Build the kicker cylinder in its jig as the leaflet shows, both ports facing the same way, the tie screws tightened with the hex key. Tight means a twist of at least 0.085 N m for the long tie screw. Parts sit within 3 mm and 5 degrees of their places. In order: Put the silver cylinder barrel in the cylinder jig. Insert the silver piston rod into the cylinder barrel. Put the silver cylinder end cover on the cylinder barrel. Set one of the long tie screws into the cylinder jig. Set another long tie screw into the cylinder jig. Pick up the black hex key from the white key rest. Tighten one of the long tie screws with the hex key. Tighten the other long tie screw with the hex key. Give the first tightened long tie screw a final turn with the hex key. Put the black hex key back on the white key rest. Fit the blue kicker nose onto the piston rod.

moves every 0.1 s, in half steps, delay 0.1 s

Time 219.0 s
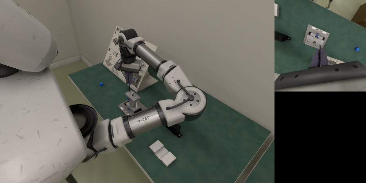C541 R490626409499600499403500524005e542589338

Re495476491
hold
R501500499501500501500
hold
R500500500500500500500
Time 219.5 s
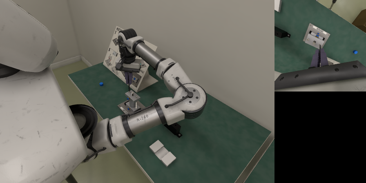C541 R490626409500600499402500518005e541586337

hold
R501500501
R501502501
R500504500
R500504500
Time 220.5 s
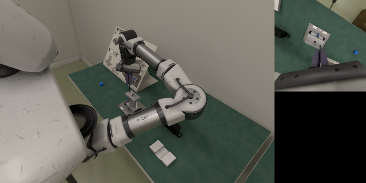C541 R490627409500600499402500518005e541586337

hold
hold
R499500501501504499500
R499502501501510499500
R500502503500514500500
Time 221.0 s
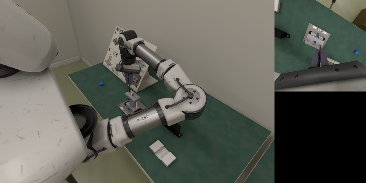C541 R490627409500600499402500520005e541586337

R501502501501516501500
R500500500503518500500
R501502501501518499500
R501502501500518500500
R501502501500518500500
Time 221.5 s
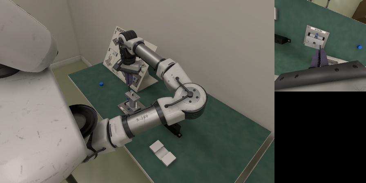C541 R490628409500600499406500535005e540584336

R500502500501518499500
R500502500501518499500
R501502501500518500500
R501502501500518500500
R501502501500518500500
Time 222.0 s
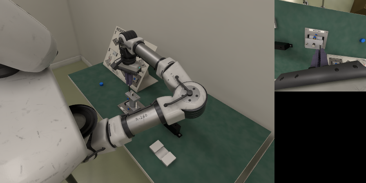C541 R490628409499600499414500551005e540582335

R500502500501518499500e496486493
R500502500501518499500
R501502501500518500500
R501502501500518500500
R501500501500518500500e503508503
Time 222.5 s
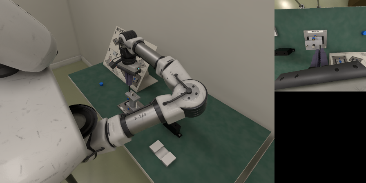C541 R490628409499600499424500565005e539580334

R500500500501518499500e506518506
R501502501500518500500
R501502501500518500500e501504501
R501502501501518499500
R501502501501516499500
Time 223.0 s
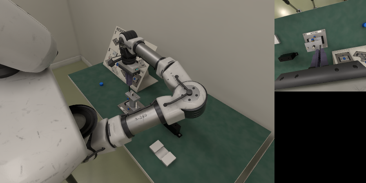C541 R490628409499600499436500577005e539582335

R501502501500516500500
R500502503500518500500
R499502501501518499500
R500502500501518499500
R501502501500518500500
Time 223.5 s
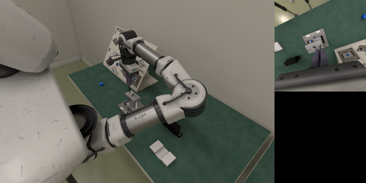C541 R490628409500600499450500586005e539580334

R501502501500518500500e501502499
R500502500501518499500e504510502
R500500500501518499500e506512503
R500500503500518500500
R500500503500518500500e503504500
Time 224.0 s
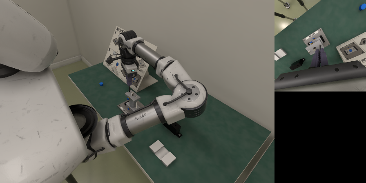C541 R490628409499600500465500594005e539580334

R500500500503518500500
R500500500503516500500
R500500500500516500500
R500500500500518500500
R500500500500518500500
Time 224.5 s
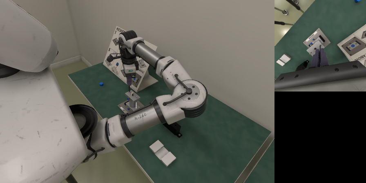C541 R490628409499600500481500598005e539580334

R501500501500518500500e500500500
R501500501500518500500e503508503
R501500501500518500500e504514507
R500500500501518499500
R500500500501518499500e503506500
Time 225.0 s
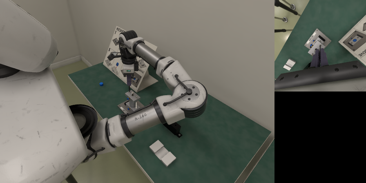C541 R490628410499600499499501600005e539581334

R500500500501518499500
R501500501500518500500
R500500500500518500500
R501500501500518500500
R501500501500518500500
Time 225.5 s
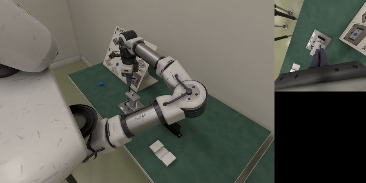C541 R490628410499600500516500599005e539580334

R500500500501518499500
R499502501501516499500e503506500
R501502501500516500500e505518509
R501502501500518500500e507518504
R500502500503518500500
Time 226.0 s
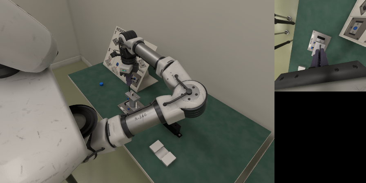C541 R491628410499600500532501595005e539580334

R500502500501518499500
R501502501500518500500
R501502501500518500500
R500502503500518500500
R499502501501518499500
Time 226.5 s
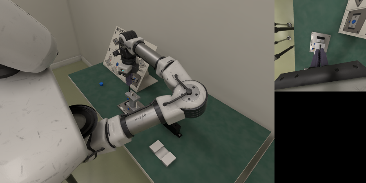C541 R491628410499600500548500588005e539580333

R499502501501518499500e501500499
R501502501501518501500e506514503
R501502501501518501500e507518504
R501502501500518500500
R500502500501518499500e501504501
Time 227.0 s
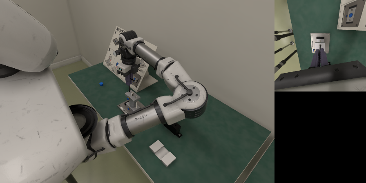C541 R491628410499600500562500578005e539581334

R500502500501518499500
R501502501500518500500
R501502501500518500500
R500502500501518499500
R499502501501518499500
